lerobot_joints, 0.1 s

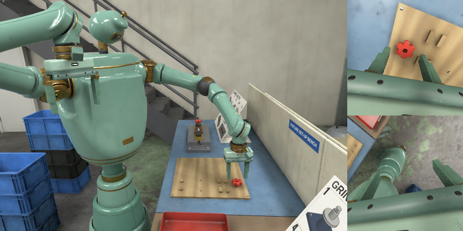R joints 141 65 -106 123 -106 128 -168, 329 -292 450, 0 0 -100, 0 -100 0, 110. L joints 81 27 -111 59 114 -71 3, 554 243 52, 0 0 -100, -77 -64 0, 61. Torso joints 405. Base. Camera 925 -584 588, -63 72 -28, 76 64 -4
{"right_j1.pos": 140.7, "right_j2.pos": 65.5, "right_j3.pos": -105.7, "right_j4.pos": 122.7, "right_j5.pos": -105.5, "right_j6.pos": 128.3, "right_j7.pos": -168.0, "right_grip.pos": 100, "left_j1.pos": 81.2, "left_j2.pos": 26.9, "left_j3.pos": -111.3, "left_j4.pos": 59.2, "left_j5.pos": 113.6, "left_j6.pos": -71.3, "left_j7.pos": 3.1, "left_grip.pos": 55, "t1.pos": 404.6, "forward.pos": 0.0, "left.pos": 0.0, "turn_left.pos": 0.0}

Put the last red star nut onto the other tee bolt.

{"right_j1.pos": 141.2, "right_j2.pos": 65.3, "right_j3.pos": -105.6, "right_j4.pos": 122.4, "right_j5.pos": -105.5, "right_j6.pos": 128.8, "right_j7.pos": -168.4, "right_grip.pos": 100, "left_j1.pos": 81.8, "left_j2.pos": 26.2, "left_j3.pos": -113.8, "left_j4.pos": 58.6, "left_j5.pos": 114.9, "left_j6.pos": -69.4, "left_j7.pos": 2.0, "left_grip.pos": 55, "t1.pos": 401.7, "forward.pos": 0.2, "left.pos": 0.0, "turn_left.pos": 0.0}
